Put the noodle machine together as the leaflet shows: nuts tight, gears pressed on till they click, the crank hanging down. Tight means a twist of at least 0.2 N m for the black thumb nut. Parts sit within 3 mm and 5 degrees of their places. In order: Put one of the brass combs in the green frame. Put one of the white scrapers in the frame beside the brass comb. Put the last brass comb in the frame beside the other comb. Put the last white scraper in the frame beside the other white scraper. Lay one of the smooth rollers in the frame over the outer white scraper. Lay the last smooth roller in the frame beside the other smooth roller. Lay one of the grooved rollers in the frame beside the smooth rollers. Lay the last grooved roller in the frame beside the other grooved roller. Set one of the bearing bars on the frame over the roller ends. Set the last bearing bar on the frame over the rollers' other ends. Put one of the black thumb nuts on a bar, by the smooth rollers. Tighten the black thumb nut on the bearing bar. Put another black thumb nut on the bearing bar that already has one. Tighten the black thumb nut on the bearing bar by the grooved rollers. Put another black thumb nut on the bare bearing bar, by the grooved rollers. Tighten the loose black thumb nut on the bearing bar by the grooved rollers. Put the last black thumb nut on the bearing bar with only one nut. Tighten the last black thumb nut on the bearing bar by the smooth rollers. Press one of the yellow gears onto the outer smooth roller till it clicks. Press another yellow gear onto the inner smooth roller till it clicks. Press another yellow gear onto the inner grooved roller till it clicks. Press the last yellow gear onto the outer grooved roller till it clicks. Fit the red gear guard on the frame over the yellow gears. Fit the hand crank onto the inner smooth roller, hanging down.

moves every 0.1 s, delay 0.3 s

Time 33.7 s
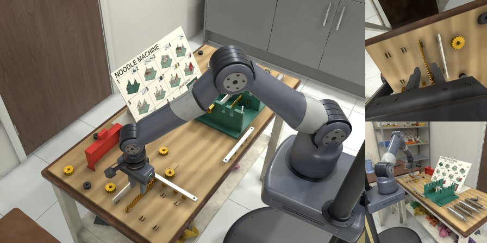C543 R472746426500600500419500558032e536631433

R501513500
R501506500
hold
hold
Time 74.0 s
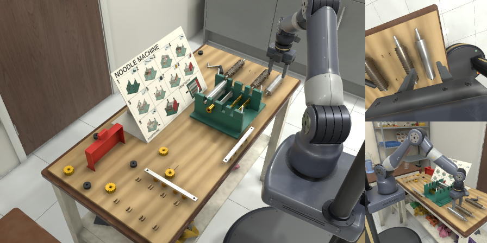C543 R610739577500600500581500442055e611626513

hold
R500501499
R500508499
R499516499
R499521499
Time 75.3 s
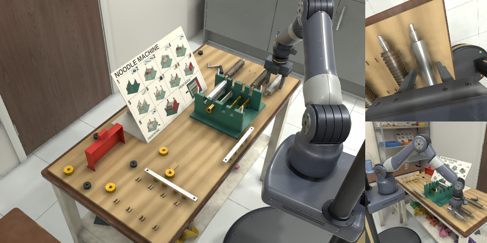C543 R610753577500600500581500442055e610633518

R500499499500500500460
R500499499500500500460
hold
hold
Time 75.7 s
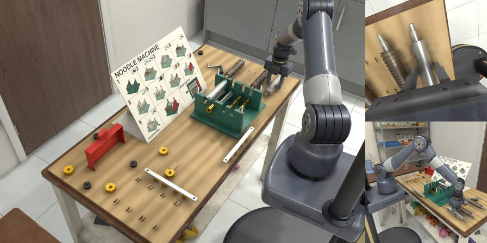C543 R610753577500600500582500442037e610633518

hold
R500494500
R500488500
R500484500
R500486499
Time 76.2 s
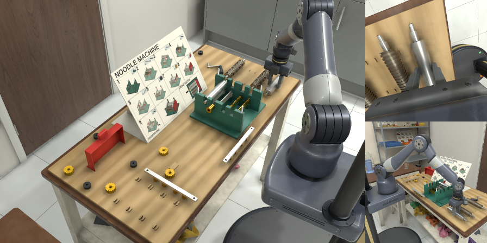C543 R610753577500600500582500442034e610633518

R500489499
hold
hold
hold
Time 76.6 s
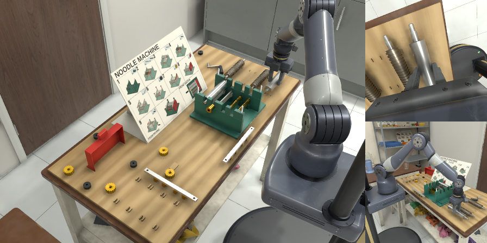C543 R610748577500600500582500442034e610630516

R500489500501500501500
R500478499502500502500
R497466498504500504500
R491458495505500506500
R481455488506500509500
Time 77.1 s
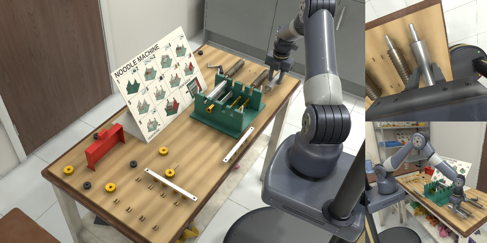C543 R610745577499600501582501442034e611627514

R472458480507500511500
R462468474507500511500
R454479469507500511500
R452485467507500511500
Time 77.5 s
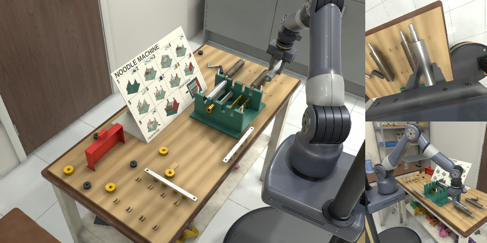C543 R604729574488599509581515443034e611614502

R454486467507500511500
R452487466507500511500
R451487466507500511500
R453487467507499510500
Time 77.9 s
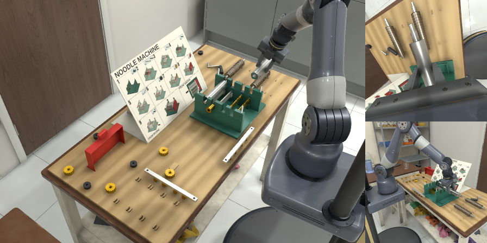C543 R585720561472594520577534445034e606604488

R455488468507499510500
R459493471507500510500
R465498475506500509500
R475503483504500507500
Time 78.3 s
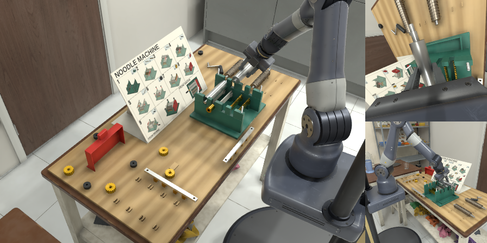C543 R564715547459586530570551451034e601599477

R483507489503499506500
R491510494503499504500
R496510497502500503500
R498511498501500502500
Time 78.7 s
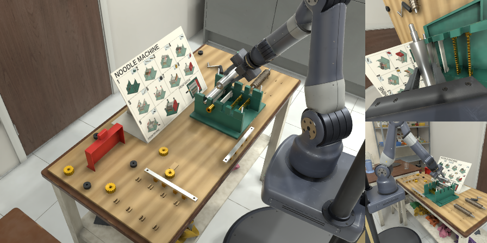C543 R550715538449578537564563455034e597599475

R499510499501500502500
R500507499
R501503500
hold
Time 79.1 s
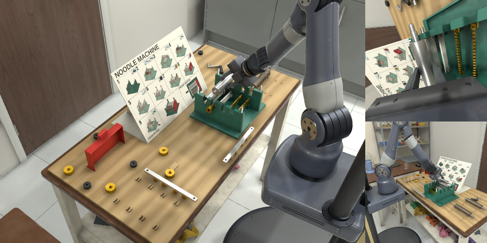C543 R548721537446575538561566457034e594601481

R501499499
R501498499
hold
R501498500
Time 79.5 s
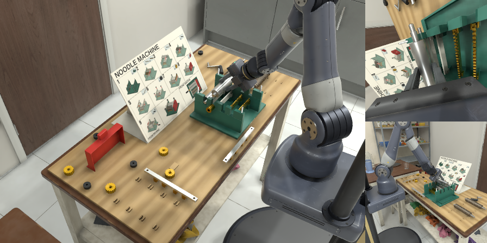C543 R548723537446575538561567457034e594602482

R501501499
R501503499500499501500
R501504500
R501503500
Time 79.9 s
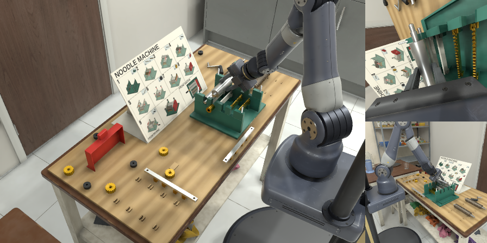C543 R548723537446575538561567457034e593602482

R500501499
R499500497
hold
R500499498
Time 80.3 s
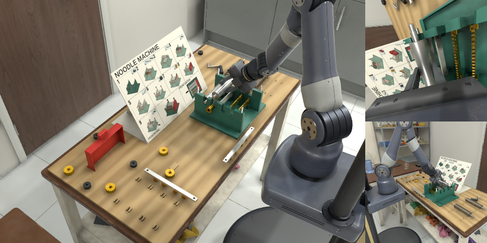C543 R548725537445574538561567457034e593604484

R501501499
R501503500
R501507500
R501509500
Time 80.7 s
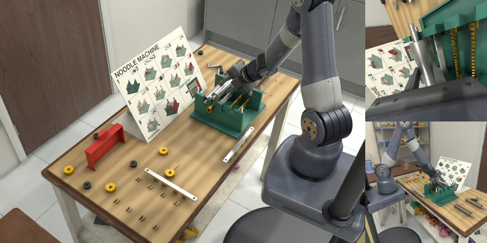C543 R548726536445574538561567457034e593604485

R501510500
R501511500
R500511500
R500510500
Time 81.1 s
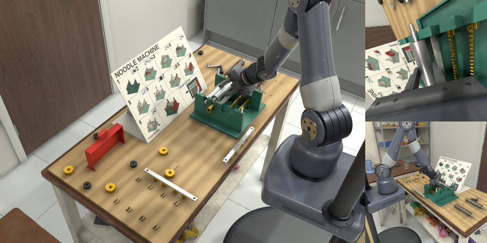C543 R548730537445574538561567457034e591607489

R500507500
R500505500
hold
hold
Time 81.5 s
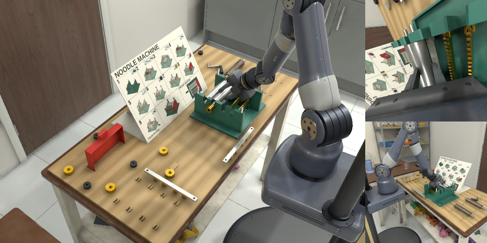C543 R548735537445574538561567457034e589610493

R500500500500500501515
R500500500500500501506
hold
hold
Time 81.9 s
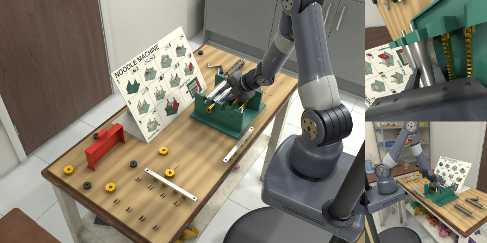C543 R548736537445574538561567457035e589611494

R501499498
R506493495
R511486492
R513479491500500499500
R512475491499500498500
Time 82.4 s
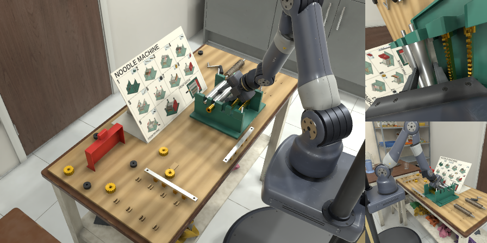C543 R548735537444574538560567457040e590610493

R507473495498500498500
R502474501498500497515
R502480510497500496500
R504486519496500495500
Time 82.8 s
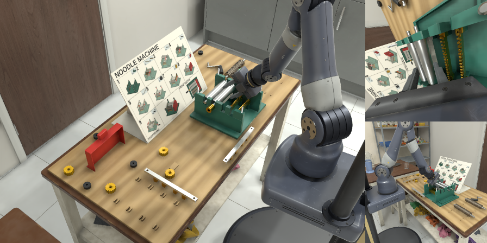C543 R553726533446575537562566457040e596602482

R506493529495500493500
R507498537494500492500
R510504545493500490500
R513508552493500488500
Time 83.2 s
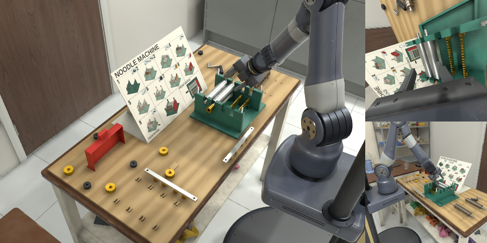C543 R554718539451580533566560454055e598599478

R514510556493501488500
R512510557493501488500
R511510556493500489500
R510510555493500489500
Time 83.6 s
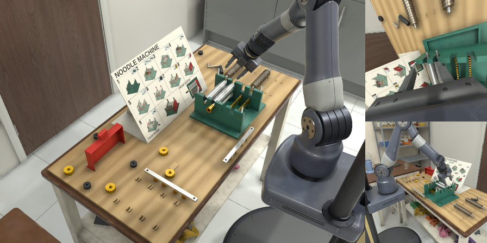C543 R559720560464590524574544448055e596607492

R509508550494500490500
R507506546495501491500
R506507541495501492500
R506510536496500492500
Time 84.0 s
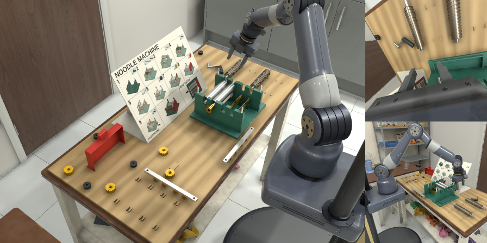C543 R564725584480597513579524444055e593624509

R506513529496500493500
R505516522497500494500
R504519515498500495500
R502520508498500496500
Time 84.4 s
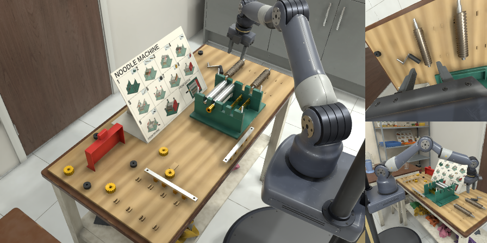C543 R567729601492600505581509442055e591645522

R501516503
R501512500500500499500
R500505499500500499500
hold
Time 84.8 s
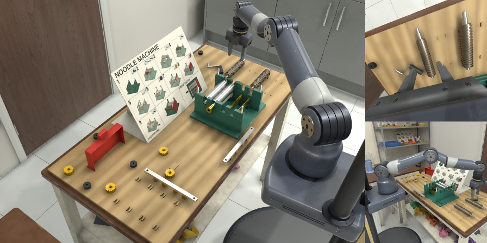C543 R568738607499600500581501442055e589660527

R500499499
hold
R501500499
R501507499
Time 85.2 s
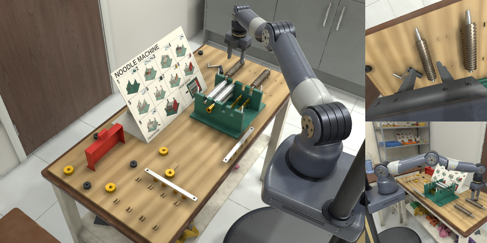C543 R568740607500600500581500442055e589661527

R501515498
R500522497
R500524498
R500521499
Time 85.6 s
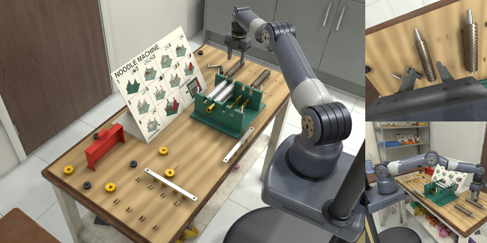C543 R568744607500600500581500442055e589662528

R501515499
R501507499
R501502499
hold
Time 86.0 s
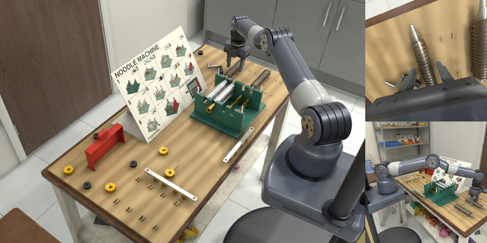C543 R568753606500600500581500442055e588667528

R500499500500500500460
R500499499500500500460
R500499499500500500460
R500498499500500500460
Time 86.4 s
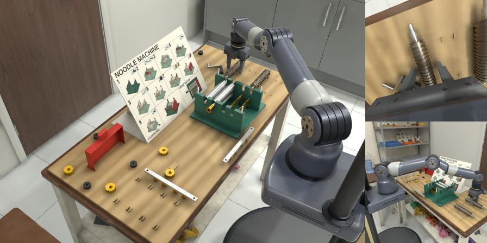C543 R569754606500600500581500442055e588668529

R501499499500500500463
hold
R501498499
R500494499
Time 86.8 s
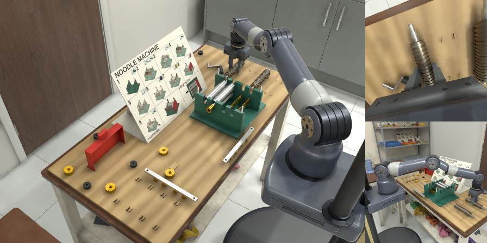C543 R569754606500600500581500442034e588668529

R500488499
R500483500
R501484499
R501488499
hold
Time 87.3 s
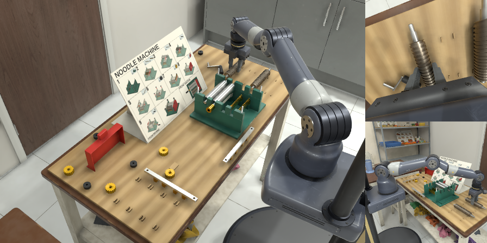C543 R568751606500600500581500442034e589666528

hold
R500498499
R500497499
R500490499501500501500
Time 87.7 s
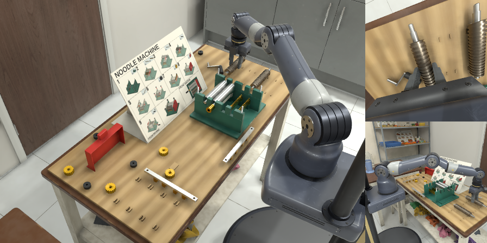C543 R569748606500600500581500442034e589665528

R499480498502500503500
R499467496503500504500
R499458493504500505500
R498456485505500507500
R497460475506500508500
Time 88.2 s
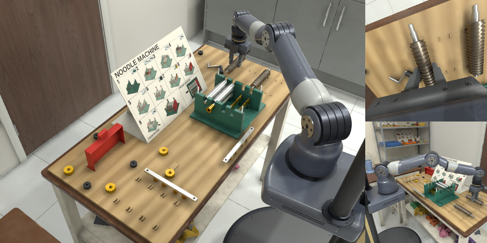C543 R568743606497600502581503442034e590656526

R496469467506500508500
R496478463505500508500
R495483458505500508500
R494486454505499508500
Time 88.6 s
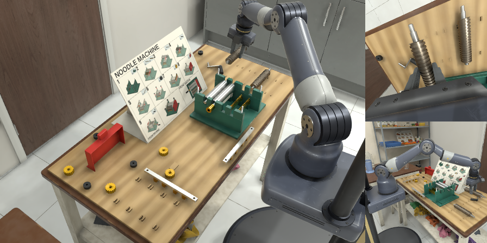C543 R567726599487599510580517443034e593632515

R495487449505499509500
R497487445506500510500
R497486443507500510500
R496487443506500509500
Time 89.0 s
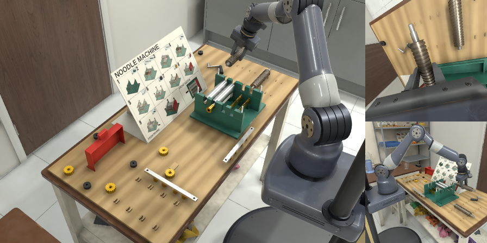C543 R564720580475595518578531445034e596614500

R494488444506500509500
R493488444506499510500
R494493449506499510500
R495499455505500509500
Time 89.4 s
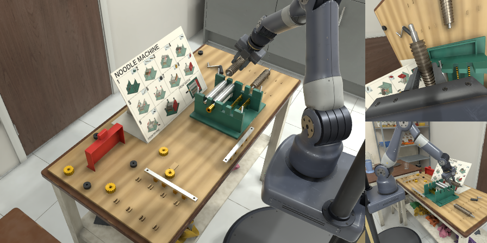C543 R562715556462588528572547449034e600601481

R495504467504500507500
R496507477503499505500
R498510487502499504500
R499512492502500503500
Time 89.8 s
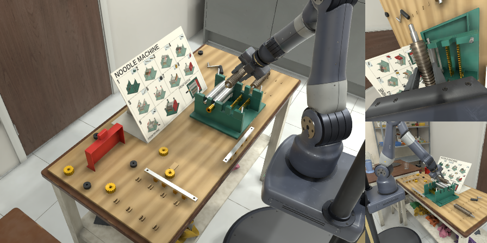C543 R559714535451579535565561454034e602596470

R499512497502500503500
R500511498
R501508500501500501500
R500505500
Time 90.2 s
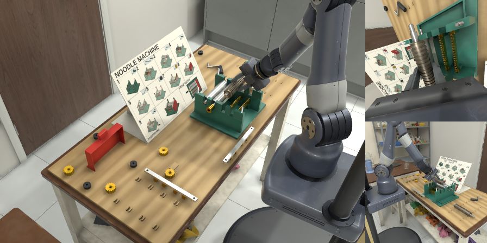C543 R558719530447576538562566457034e600598475

hold
hold
hold
R501501500500500501500
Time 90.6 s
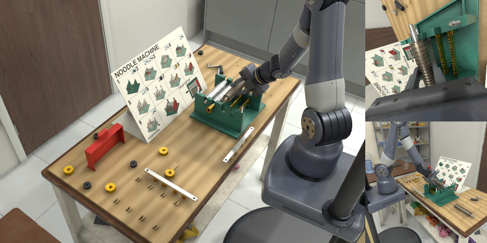C543 R558723530445574539561567457034e599600479

R501504500
R501504500
R500503500
R500502500
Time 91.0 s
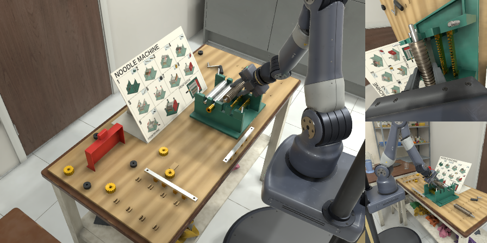C543 R558724530445574538561567457034e599601481

R499500499
R499499498
hold
R501501499
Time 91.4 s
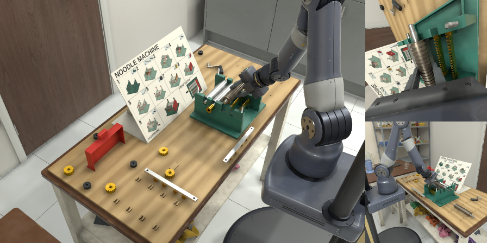C543 R558725530445574538561567457034e598601482

R501504500
R501506500
R501508500
R501510500
